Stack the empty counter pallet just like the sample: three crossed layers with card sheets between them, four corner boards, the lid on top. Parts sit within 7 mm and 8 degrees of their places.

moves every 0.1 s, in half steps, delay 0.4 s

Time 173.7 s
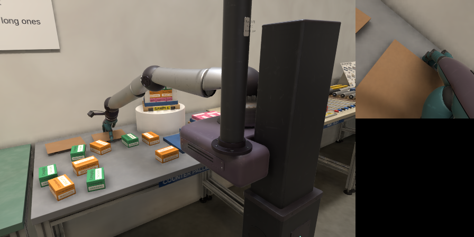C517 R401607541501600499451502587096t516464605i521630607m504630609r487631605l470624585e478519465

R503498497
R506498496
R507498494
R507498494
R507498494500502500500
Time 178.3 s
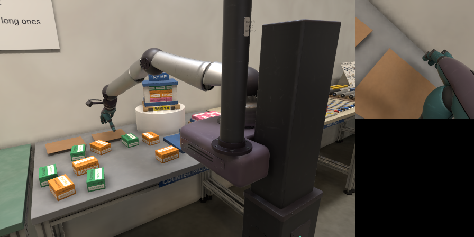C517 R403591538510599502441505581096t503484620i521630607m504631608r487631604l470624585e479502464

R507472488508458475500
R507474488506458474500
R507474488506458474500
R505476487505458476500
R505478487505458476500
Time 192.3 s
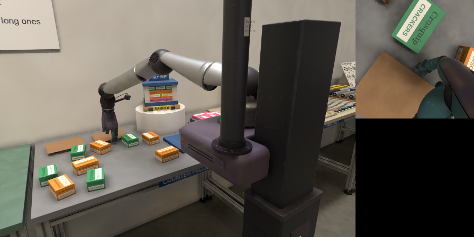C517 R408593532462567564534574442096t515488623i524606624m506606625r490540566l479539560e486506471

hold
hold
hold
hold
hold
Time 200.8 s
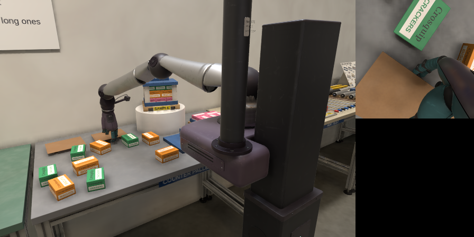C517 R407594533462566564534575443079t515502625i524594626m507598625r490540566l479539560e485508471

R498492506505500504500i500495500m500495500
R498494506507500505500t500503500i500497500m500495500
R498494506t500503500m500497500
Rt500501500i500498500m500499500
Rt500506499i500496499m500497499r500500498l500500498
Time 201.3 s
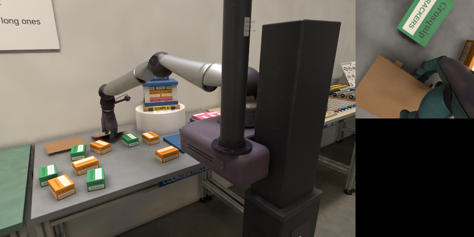C517 R407593535460563567532578446047t515515625i524576625m507578625r490540566l479539560e485507471

R503498499502500501500t500502500i500499500m500499500r500500499l500500499
Rt500506499i500497500m500497500r500500498l500500499
Rt499498500i500502500m500500501r500500501l500500501
hold
Ri500502500
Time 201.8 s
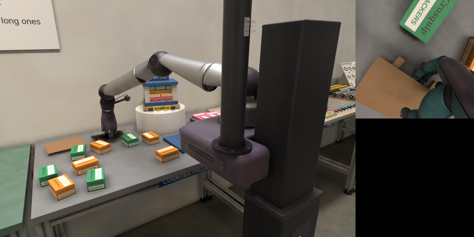C517 R406593536459561568531580448038t515520624i524573625m507574624r490540565l479539559e485506471

hold
R503498497505500504500t500505500i500496500m500495500
R504500495514500508500
R507502494523500513500i500496500m500495500e508458497
R508504490526500517500t500504500i500496500m500495500
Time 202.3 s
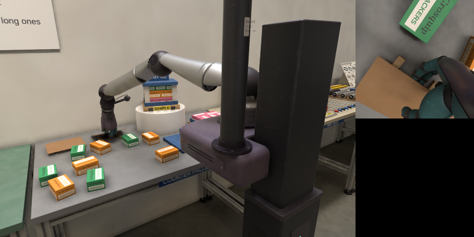C517 R406593536459560569531580448040t515519624i524574625m507574625r490540566l478539559e485506471

R508504490522500515500i500496500m500495500
R506502491515500510500t500503500i500496500m500494500
R504500495t500504500i500496500m500494499
Ri500496500m500494499
Rt500504500i500496500m500495500
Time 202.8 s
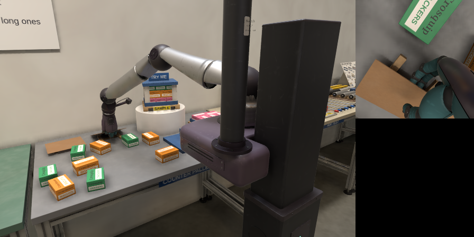C517 R406593535455547576524588460026t515526624i524568625m507566626r490540566l478539559e486498470

Rt500504500i500496500m500496500
Rt500504500i500496500m500496500
Rt500504500i500496500m500495500
Rt500504500i500496500m500495500
Rt500504500i500496500m500495500
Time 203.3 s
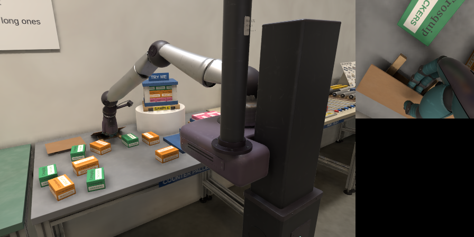C517 R406593535454543577522590463014t515531624i524562625m507558625r490540566l478539559e486497468

Rt500504500i500495500m500497500
Rt500504500i500495500
R503496499t500499500i500495500m500500499
R505490498503500503500t500508497i499497498m499495497r500500499l501500499
R509482495507500505500t502518493i498494497m499490495r500500497l501500497
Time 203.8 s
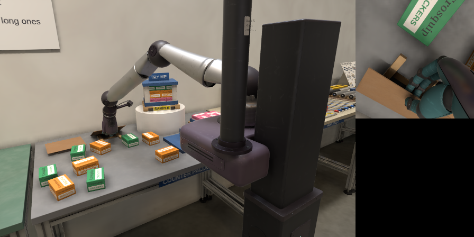C517 R406593535454544577522590463002t515536624i524555625m507551626r490540566l478539559e486497468

R510476491510500506500t503525489i497491495m498487493
R511474489512500507500r500500497l501500497
R507474488512500507500t502523490i498489495m497488494r500500497l501500498
R506472490512500509500r500500497l500500498
R506470491512500507500r500500497l500500498
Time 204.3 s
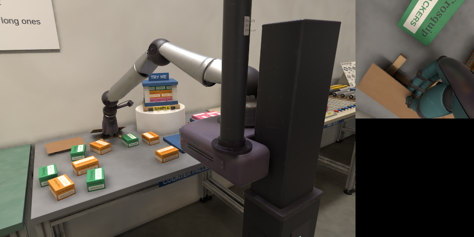C517 R407591534453540579521591465000t516539624i523552625m508550625r490540563l479539557e486493467

R507470492512500507500
Ri497490496r500501497l500501498
hold
hold
Rt502523490i497490495r499501499l500501499
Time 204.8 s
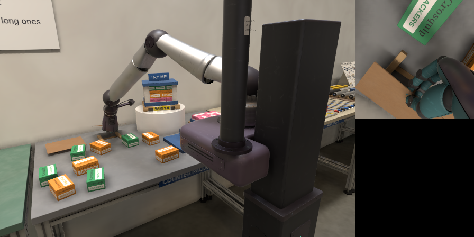C517 R408586533451531582516595473000t515539624i524551625m505549625r491540559l479539554e483486461

R503496499
hold
Rt502523490r500502499l500501499
Rt501522491
R503492497t501520492i498491496m501490494
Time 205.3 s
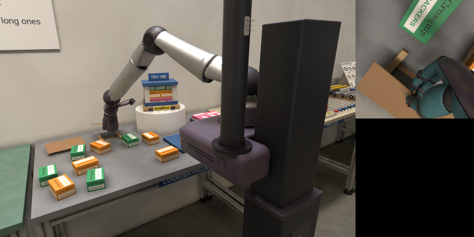C517 R408584532451529582515596475000t515539624i523552625m505549625r490541557l478541552e483485459

R507486494t501519493i499492497
R510476487502500501500t500518493i499493497m499491495
R514468480504498501500t499518493m497492496
R522452466506498500500t499517493
R530436456508498501500i498494497
R542430444509498499500t500516494m499491495
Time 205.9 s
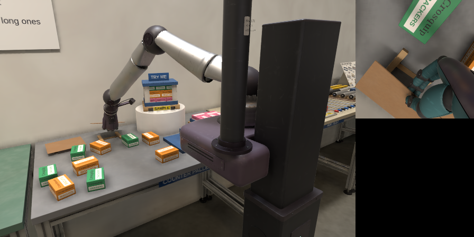C517 R408583532451529582515596475000t516539624i524552625m508549625r490543556l478542551e483483458

R552432435509498499500
R561444428510498497500
R567454425512498498500
R569462424512498498500
R572468423511500500500
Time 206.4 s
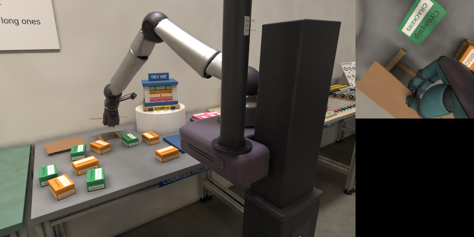C517 R413573524450525583515597480000t515539624i523552624m507550625r490543556l478542551e485470447

R572472423511500500500
R572474421511500500500
R574474422511498500500
R577472425509498499500
R588470436509500499500e509534338
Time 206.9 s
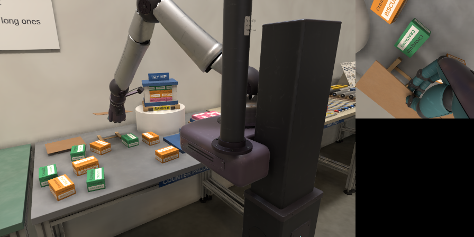C517 R426564508449520583517598487000t515539624i523552624m507550625r490543556l478542551e483460421

R597470452509500499500
R608476472t499515494i499495498e512544384
R611480491
R611484508
R608488522
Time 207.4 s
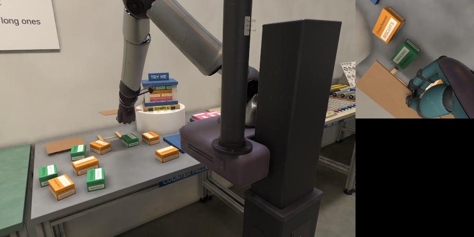C517 R441559493448515584518598493000t515539624i523552624m507550625r490543556l478542551e483465387

R603492533
R602494541
R600496546
R597496549
R596494551
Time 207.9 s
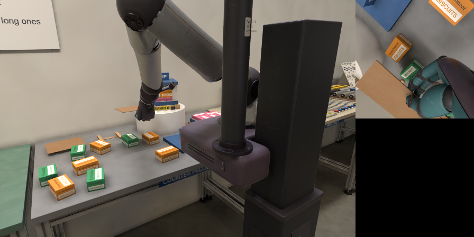C517 R462556493447514584518598495000t515539624i523552624m507550625r490543556l478542551e481473376

R598496552
R601498554
R601498555
R601498555
R601498555
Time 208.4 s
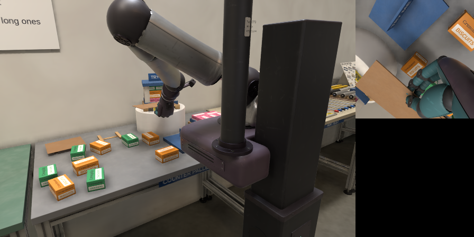C517 R482555502448514584518598496000t515539624i523552624m507550625r490543556l478542551e473479388

R599500555
R598500556
R599500555
R599500555m498490494
R598498552e528518634
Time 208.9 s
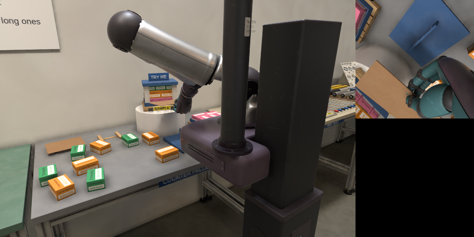C517 R502555513448513584518598496000t515539624i523552624m507550625r490543556l478542551e468482413

R596498551
R596498551
R598500552498500499500
R599500555494500498500
R598502556493500497500
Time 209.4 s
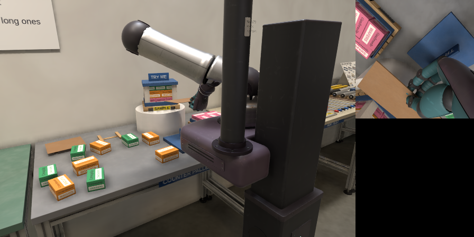C517 R521555524448513584518598496000t514539624i523552624m502549625r490543556l478542551e472485441

R597506560493500495500
R593510563493500495500
R587518567491500494500t499515494
R579526571491502494500
R567536574491502494500e558544566
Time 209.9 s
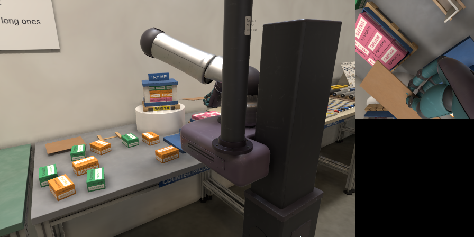C517 R540555534448516584519598493000t514539624i523553624m502548624r490543556l478542551e485488463

R552544575493502495500
R531552568493500495500
R512556561493500495500t498515494m503490494
R498552547
R491544533496502499500
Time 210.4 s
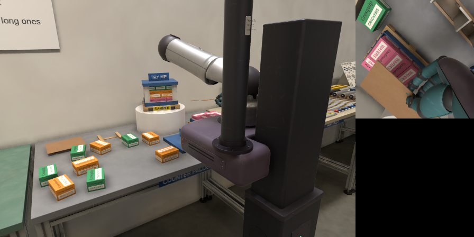C517 R556561549448523582523597487000t514539624i523553624m502548624r490543556l478542551e497495478

R492532520
R492520514498500499500t497515494m501491495
R497512507
hold
Rm503490494
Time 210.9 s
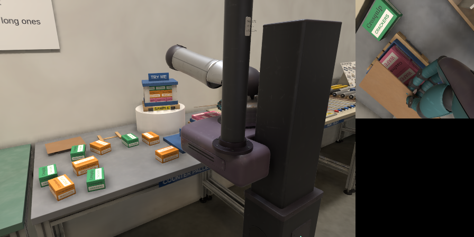C517 R558571559449527582525595484000t514539624i523553624m504549625r490543556l478542551e501502482

hold
hold
Ri499494498m501491495
R499498497
hold
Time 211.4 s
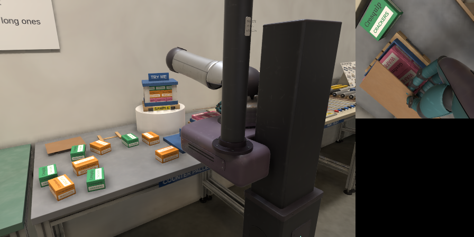C517 R558573561449528581525595483000t514539624i523553624m503549625r490543556l478542551e501503483

Rm502490494
hold
hold
R501504498
R503508499501502498500
